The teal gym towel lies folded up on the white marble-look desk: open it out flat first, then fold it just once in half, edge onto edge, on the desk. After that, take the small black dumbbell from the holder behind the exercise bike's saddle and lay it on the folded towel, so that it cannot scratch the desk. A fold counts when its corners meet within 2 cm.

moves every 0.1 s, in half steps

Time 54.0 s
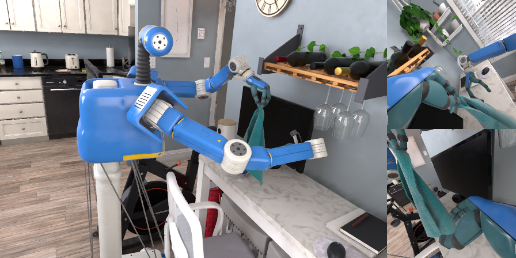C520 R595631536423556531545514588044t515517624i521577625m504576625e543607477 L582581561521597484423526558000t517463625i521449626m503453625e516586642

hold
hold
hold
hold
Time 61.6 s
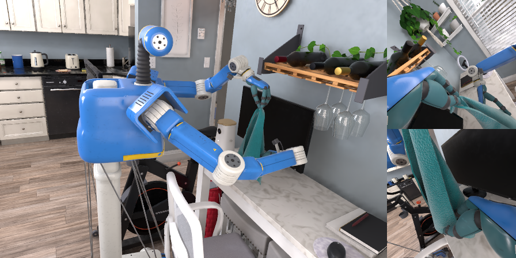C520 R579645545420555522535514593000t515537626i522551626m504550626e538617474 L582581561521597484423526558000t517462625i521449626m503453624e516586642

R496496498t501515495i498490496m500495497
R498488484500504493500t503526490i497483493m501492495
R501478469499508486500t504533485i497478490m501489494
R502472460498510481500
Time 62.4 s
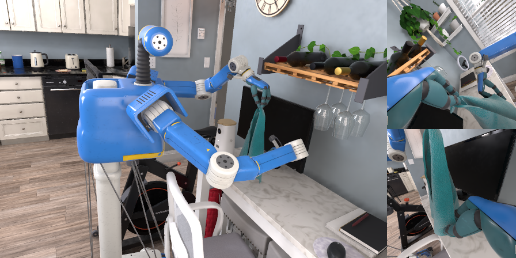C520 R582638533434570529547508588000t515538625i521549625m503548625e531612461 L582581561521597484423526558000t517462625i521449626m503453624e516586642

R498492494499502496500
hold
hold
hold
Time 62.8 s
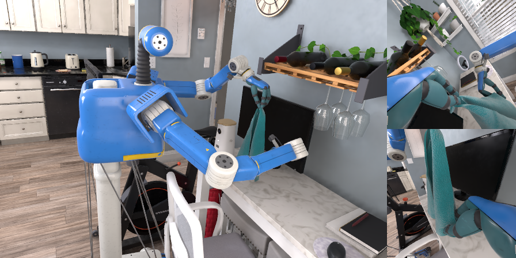C520 R582638532435570529547507588000t515538625i521549625m503548625e530612460 L582581561521597484423526558000t517462625i521449626m503453624e516586642

hold
hold
hold
hold
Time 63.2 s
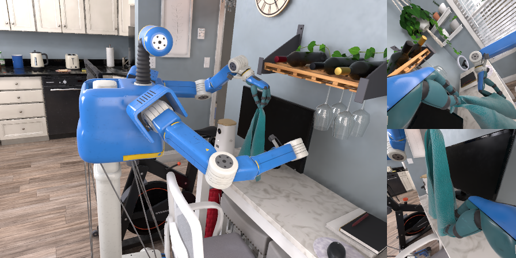C520 R582638532435570529547507588000t515538625i521549625m503548625e530612460 L582581561521597484423526558000t517462625i521449626m503453624e516586642

hold
hold
hold
R498490491499502496500 L490504500500496500500
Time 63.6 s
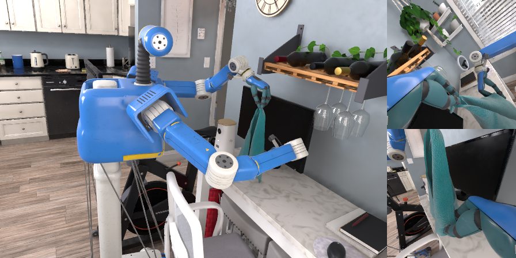C520 R582638532435570529547507588000t515538625i521549625m503548625e530612460 L582581561521597484423526558000t517462625i521449626m503453624e516586642

R500482480497506490500 L483510498500490500500
R500474464494508482500e482470466 L478516494501486502500
R501468456493510478500 L473516491501484502500
R502462450493510475500 L469522489501482502500
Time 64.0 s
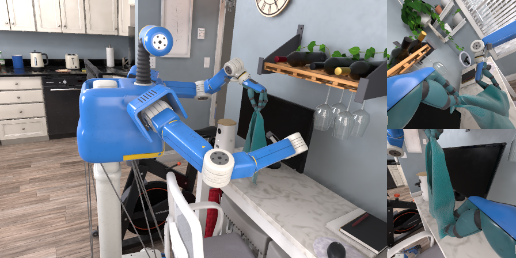C520 R583633525447579529553504585000t514538625i521549625m503548625e526606453 L578585560521597487417525550000t517462625i521449626m503453625e516587643

R502464450492510476500 L467526490500478500500
R505464451491510475500 L468528492500478503500
R505466454491512475500 L468526492500478503500
R503464455492512476500 L467526490501476502500
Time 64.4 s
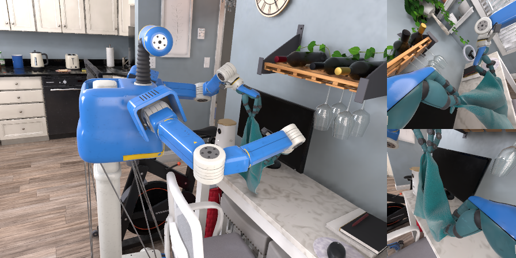C520 R585627514464589527560499580000t514538625i521549625m503548625e518599445 L572592557522597490410524536000t517462625i521449626m503452625e516590642

R500460457491512475500 L467526490501476502500e505500486
R496454462489512473500 L467528490501478502500
R494450469486514473500 L467528490501478502500
R492448473486514475500e456432476 L467526490501478502500
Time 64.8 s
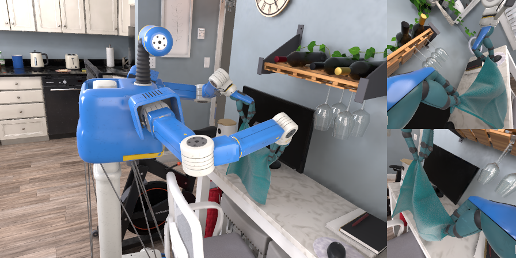C520 R586618506485596522567494574000t514539625i521549625m503548625e509589438 L566598555522597495405522520000t517462625i521449626m503452625e517591639

R493446475486516475500e454430480 L468526492501478502500
R493446478486516473500e455444484 L471524492501480502500
R491450479486514473500 L474520492501482502500
R492458483489510479500 L477516493501484502500
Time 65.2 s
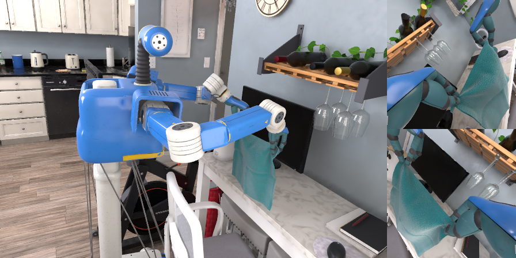C520 R586608501505599513573488568000t514539625i521549625m503548625e499577434 L561604553521598498403521507000t516462625i521449626m503452625e518592634

R495468486492508486500 L482512496501488502500
R497480492494506492500 L489506499501492502500
R499492498498502497500m502490494 L496502501
hold
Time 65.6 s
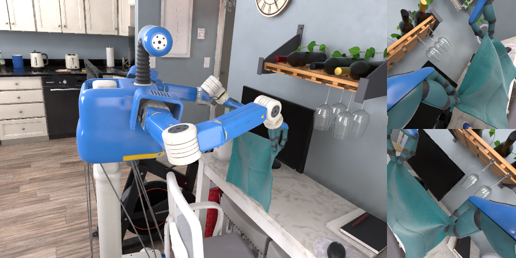C520 R586605499510599510574486566000t514539625i521549625m504549625e497578433 L559605553521598500402521502000t516462625i521449626m503452625e519593632

hold
hold
L496496501499500498500
R494496502
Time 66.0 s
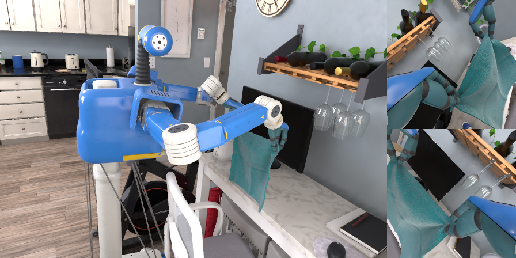C520 R586605499510599510574486566000t514539625i521549625m505549626e497578433 L559605552521598500402521502000t516462625i521449626m503452625e519593632

R494496502 L497498502
hold
hold
hold
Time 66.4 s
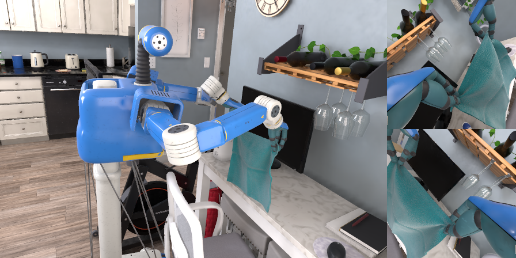C520 R586605499510599510574486566000t514539625i521549625m505549626e497579433 L559605553521598499402521502000t516462625i521449626m503452625e519593632

R496496501
hold
hold
hold
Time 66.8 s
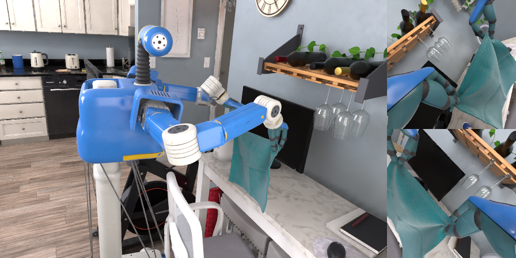C520 R586605499510599510574486566000t514539625i521549625m505549626e497579433 L559605553521598499402521502000t516462625i521449626m503452625e519593632

hold
hold
hold
hold
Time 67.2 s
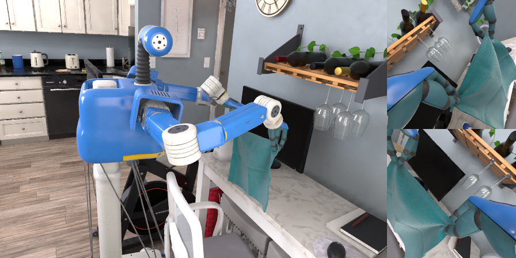C520 R586605499510599510574486566000t514539625i521549625m505549626e497579433 L559605553521598499402521502000t516462625i521449626m503452625e519593632

hold
hold
hold
hold
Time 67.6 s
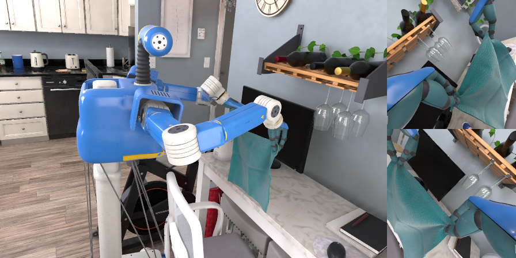C520 R586605499510599510574486566000t514539625i521549625m505549626e497579433 L559605553521598499402521502000t516462625i521449626m503452625e519593632

hold
hold
hold
hold
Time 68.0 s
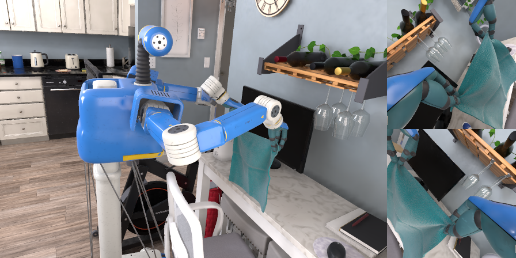C520 R586605499510599510574486566000t514539625i521549625m505549626e497579433 L559605553521598499402521502000t516462625i521449626m503452625e519593632

hold
hold
hold
hold
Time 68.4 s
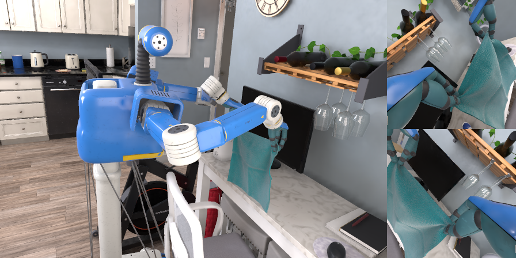C520 R586605499510599510574486566000t514539625i521549625m505549626e497579433 L559605553521598499402521502000t516462625i521449626m503452625e519593632

hold
hold
hold
hold
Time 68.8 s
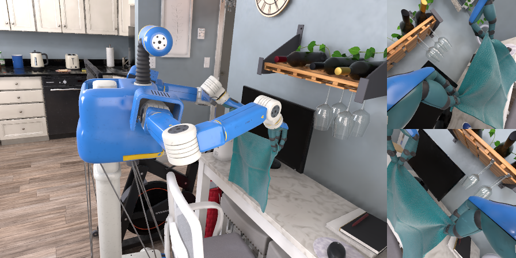C520 R586605499510599510574486566000t514539625i521549625m505549626e497579433 L559605553521598499402521502000t516462625i521449626m503452625e519593632

hold
hold
hold
hold
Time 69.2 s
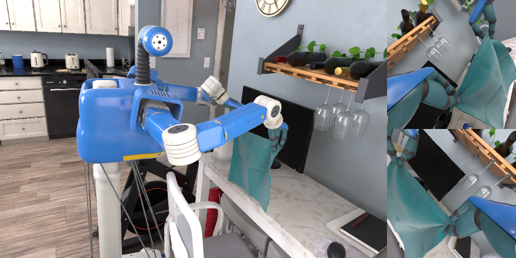C520 R586605499510599510574486566000t514539625i521549625m505549626e497579433 L559605553521598499402521502000t516462625i521449626m503452625e519593632

hold
hold
hold
hold
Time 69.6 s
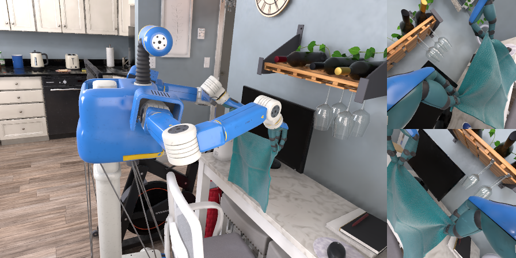C520 R586605499510599510574486566000t514539625i521549625m505549626e497579433 L559605553521598499402521502000t516462625i521449626m503452625e519593632

hold
hold
R497510502 L498510501
R500526503 L500526503
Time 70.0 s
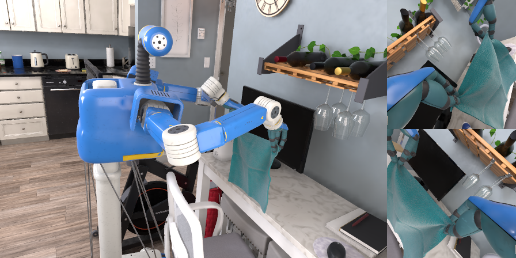C520 R586607499510599510574486566000t514539625i521549625m505549626e497579433 L559607553521598500402521502000t516462625i521449626m503452625e519593632

R502546503e500502500 L502544503
R506556505 L506556505
R515560509 L515562509
R524556515 L524560515500502497500
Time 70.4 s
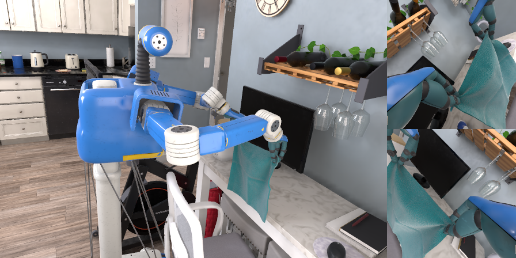C520 R589619500510599510574486566000t514539625i521549625m505549626e498579433 L562619554521598500402521502000t516462625i521449626m503452625e517600634

R533552520500502497500 L533554520500502493500
R540548522502502496500 L539550525500500493500
R542544526 L544546527500500493500e489518521
R544546524503500498500 L542546526500500493500e489516521
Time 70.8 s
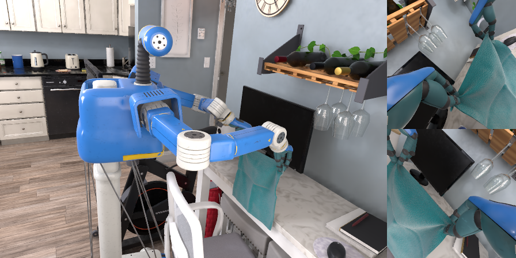C520 R598630505511599511574484565000t514539625i521549625m505549626e506584436 L571630558526597500403526503000t516462625i521449626m503452625e514605639

R544546524502500496500 L542546526500500493500e488518517
R542546526502500496500 L542546526500500493500e487522513
R541546527502500496500 L541546524500500493500e489522511
R542546526 L541546524498500491500e490520507
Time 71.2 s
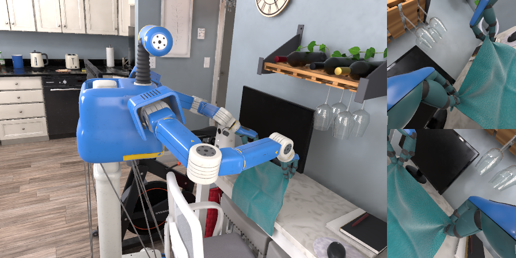C520 R608641510513598512574482565000t514539625i521549625m505549626e514597442 L581640563530595500405530503000t516462625i521449626m503452625e512609642

R541544524502500496500 L541546527498500491500
R541544524502500496500 L541546527500500493500
R540546522502500496500 L539546525500500493500
R540544522502500496500 L537546522498500491500
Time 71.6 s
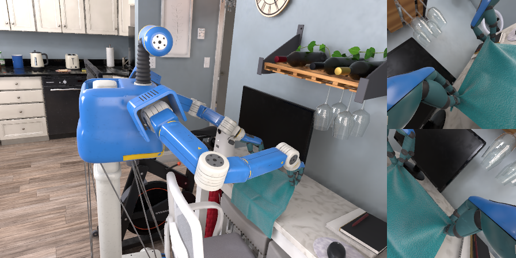C520 R617651514515598514573480565000t514539625i521549625m505549626e521607449 L590651568535594499406535503000t516462625i521449626m503452625e509614644

R537544522 L537544522498500491500
R537544522502502496500 L537546522500500493500
R537542522502502496500 L537544522501500492500
R539544521502500496500 L537546522500500490500e497514487
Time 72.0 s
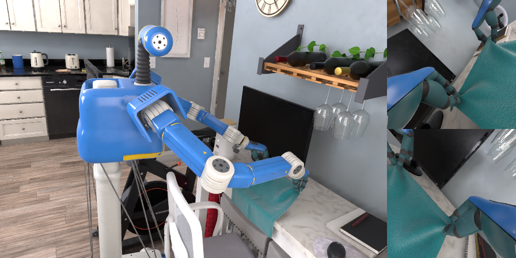C520 R626661519516597515573478564000t514539625i521549625m505549626e526615458 L599661572540592499408540503000t516462625i521449626m503452625e508618642

R540542522502500496500 L537542522498500491500e499512486
R538542524502500496500 L538542524500500493500
R534536522 L534536522500500493500
R532528518502500496500 L530530520500500493500
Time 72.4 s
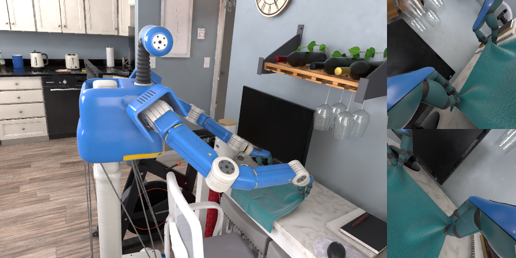C520 R634670523518597517572475564000t514539625i521549625m505549626e532620468 L607670577545589499411545502000t516462625i521449626m503452625e507621639

R529524518 L530524520500500493500
R528522516 L528522516
R529520518502502499500 L528522516501500494500
R529522518 L527522519500500493500
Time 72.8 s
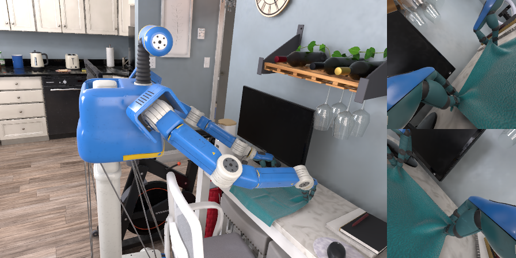C520 R641676527519597518572474564000t514539625i521549625m505549626e537623478 L614676580548588499412548503000t516462625i521449626m503452625e507624635

R524516515500500497500 L522518516
R516510511500500497500 L516512511
R505502506 L506504505500500497500
hold
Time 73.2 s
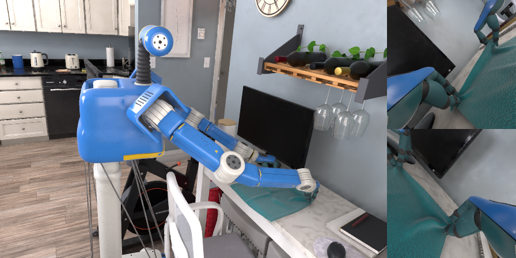C520 R645678528520596518572473564000t514539625i521549625m505549626e540623486 L618679582550587499413550503000t516462625i521449626m503452625e507625631

hold
hold
hold
hold
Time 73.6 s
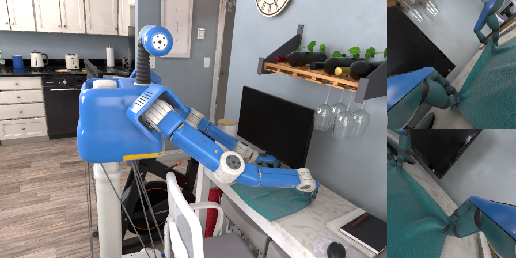C520 R645678528520596518572473564000t514539625i521549625m505549626e540623486 L618678582550587499413550503000t516462625i521449626m503452625e507625631

R502498503 L502496503
R506498505 L508496507
R509498508 L512498509
R509498505 L510500510
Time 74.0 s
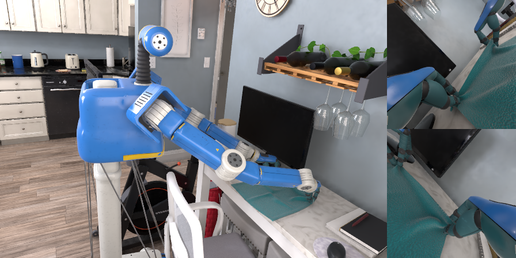C520 R647679529520596518572473564000t514539625i521549625m505549626e542622489 L620679583550587499413550503000t516462625i521449626m503452625e508624630

L506498508
hold
hold
hold
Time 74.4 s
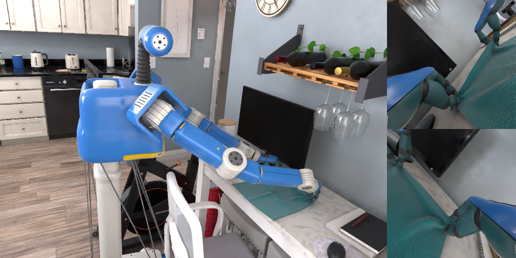C520 R647679529520596518572473564000t514539625i521549625m505549626e543621491 L621679583550587499413550503000t516462625i521449626m503452625e508624629

hold
hold
Rt504531486 Lt503468485
Rt503521491i498490495m500497497 Lt501479491i498513495m502501498
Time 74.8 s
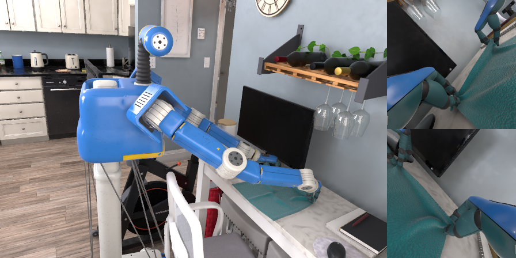C520 R648679529520596518572473564000t514539625i521550625m505549626e543621491 L621679583550587499413550503000t516462625i521449626m503452625e508624629

Rt501500497i500507499m499510499 Lt500500497i500494499m501489500
Rt501484500i500520500m499524502 Lt499515499i500482499m499476502
Rt501481500m500520500 Lt499517500i501480499m501480501
Rt501483501i500517500m500513500 Lt499516501i500483500m501486500
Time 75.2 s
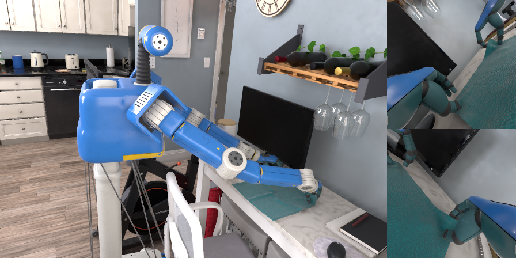C520 R648679529520596518572473564029t515525625i521568626m504570626e543621491 L621679583550587499413550503028t515474624i521431625m504430626e508624629

Rt500493500i500506500 Lt500507500i500493500m501496499
Rt500499500m500501500 Lt500505500i500499500
Lt500505500i500501500
hold
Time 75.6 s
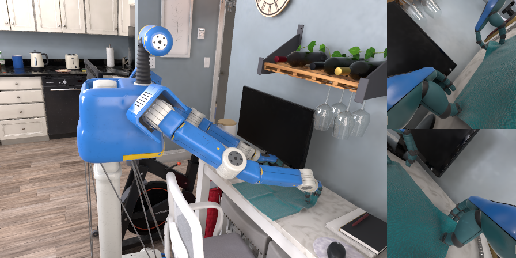C520 R647679529520596518572473564035t515522624i521572625m504572625e543621491 L621679583550587499413550503033t515476624i521428625m504428625e508624629

R497494502 L498496501t500505501
R501486504 L500488503
R505478506 L504480505
R509464508 L512468509e514476502
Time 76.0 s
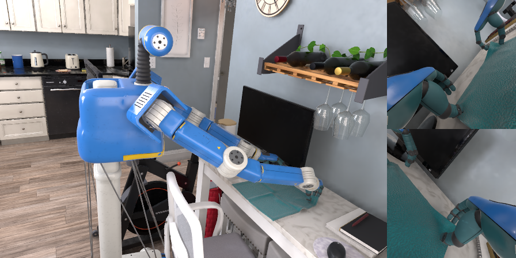C520 R649677530520596518572473564035t515522624i521572625m504572625e543620492 L622676584550587499413550503037t515480625i521428625m504428625e509623630

R511456511 L516456511t500499500
R512450509 L513450510t500497500
R506450505500502497500 L506452505500498500500
R487458493502508493500 L486458495499492498500
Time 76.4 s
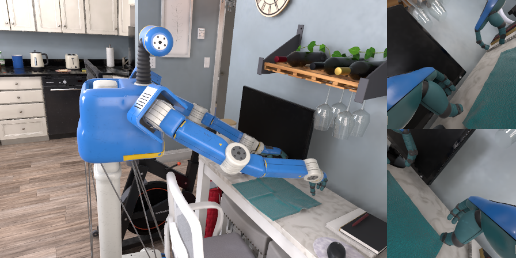C520 R652667531521596518573472563035t515522624i521572625m504572625e545616492 L625667585550587500413550501035t515478625i521428625m504428625e511618632

R465464481507512490500 L467464483499486498500
R450468471509514488500e452518401 L452468474500482497500
R438464462511518484500 L439464464502478496500
R426464456512520483500 L426464459501474494500e494514492
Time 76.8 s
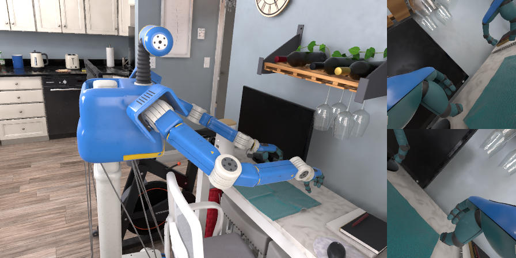C520 R642661524533592520576461552035t515522624i521572625m504572625e535619471 L614661579552585506415552490035t515478625i521428625m504428625e510619634

R415466455514520482500 L416466453501472494500e497516480
R411466457512520483500 L413468453501472494500e497518470
R410482458510514487500 L413482453500480497500e494522472
R411500457505508494500 L411502457500490500500e490526480
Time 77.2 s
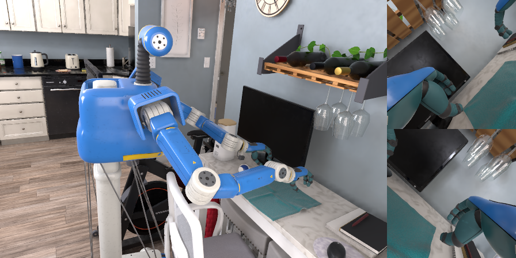C520 R624656515545586523577450540035t515522624i521572625m504572625e515624453 L597656570552584515420554476035t515478625i521428625m504428625e508623630

R411514457 L411516457e485530484
R413516459 L411518457e484530482
R413518459 L411518457e484530479
R413518459 L411518457e485528477
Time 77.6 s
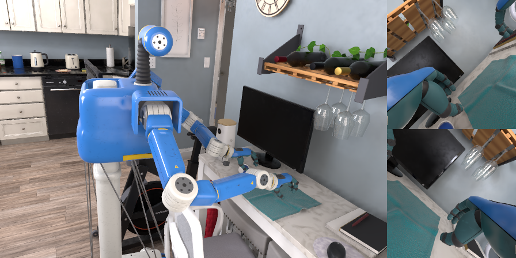C520 R606660506545586522577449539035t515522624i521572625m504572625e497625443 L579660561552584515420554476035t515478625i521428625m504428625e505630628

R426514463 L428514465
R444510473 L444510473
R469506486 L467506487
L488502497
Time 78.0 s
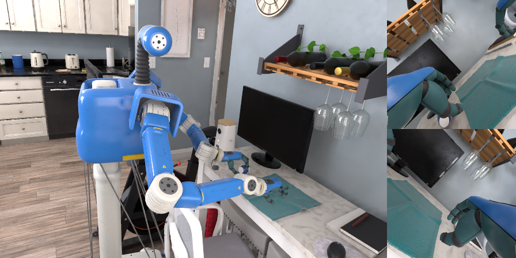C520 R597662500546586522577449539035t515522624i521572625m504572625e486623439 L569663556552584515420554476035t515478625i521428625m504428625e502634625

hold
hold
hold
R496496501
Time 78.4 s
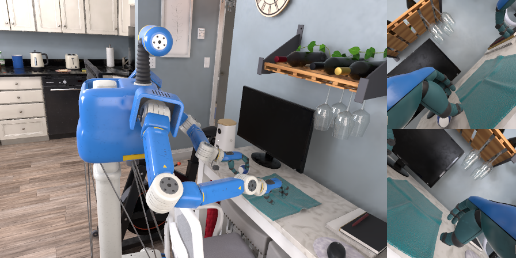C520 R597663501545586522577450539035t515522624i521572625m504572625e486623439 L569663556552584515419554476035t515478625i521428625m504428625e502634624

hold
hold
hold
R494506499501498502500 L493506498
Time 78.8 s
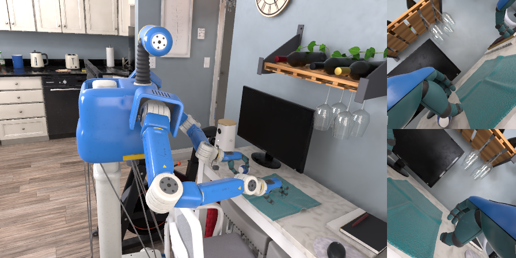C520 R597663501545586522577450539035t515522624i521572625m504572625e486623439 L569663556552584515419554476035t515478625i521428625m504428625e502634624

R489516496501498504500 L488516497
R487526493501496504500 L481528495500500503500
R484534489502494506500 L475536494
R483540488502494506500 L472540494500500503500e489514489
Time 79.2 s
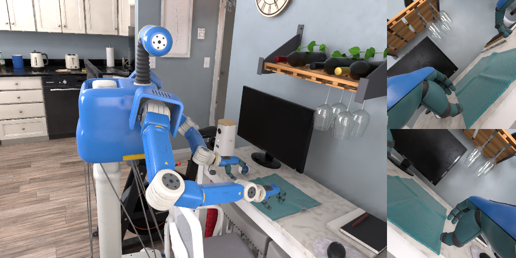C520 R594670499541588525578452541035t515522624i521572625m504572625e486619437 L565670554551585515419553476035t515478625i521428625m504428625e500637623

R483540488500494507500 L474542492500500503500e490514490
R483538491500494507500 L474542492498500504500e487516490
R485536491502494506500 L475540494
R488530494501496504500 L482532496
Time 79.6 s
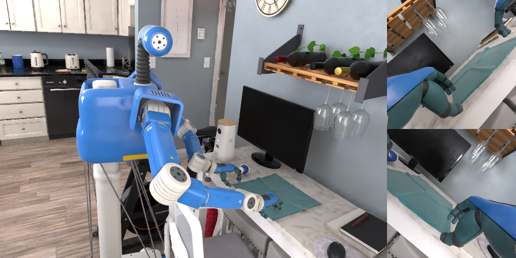C520 R591679496536589527578455544035t515522624i521572625m504572625e490612435 L560679553549586514418551475035t515478625i521428625m504428625e497640622

R492526496500498503500 L489526499
R494520499 L493520500
R496514501 L496516501
R495510504 L498512501
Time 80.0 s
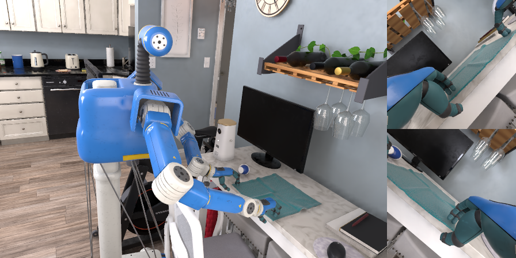C520 R591683496535590528578456544035t515522624i521572625m504572625e492612435 L560683552549586515418551475035t515478625i521428625m504428625e495642621

R497506502t500506500i500495500m500495500 L498506501t500495500i500505500m500505500
R496500501 L496500501
R494498499i500495500m500495500 Lt500495500i500505500m500505500
R492498499t500505500i500494500m500494500 L494496499500500503500t500495500i500505500m500505500
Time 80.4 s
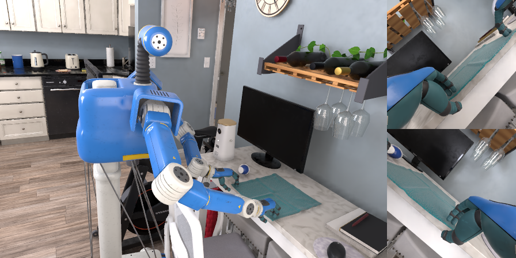C520 R591683496535589528578456544025t515528624i521567626m504569626e492613436 L559684552549586514418551475025t515473625i521433625m504432626e495642620

Rt500504500i500494500m500494500 L496496498t500495500i500505500m500505500
R494498499t500504500i500494500m500494500 L496496498t500495500i500506500m500506500
R494498499t500504500i500493500m500493499 L496496498t500495500i500506500m500506500
R494498499t500504500i500493500m500493499 L496496498t500495500i500506500m500507499
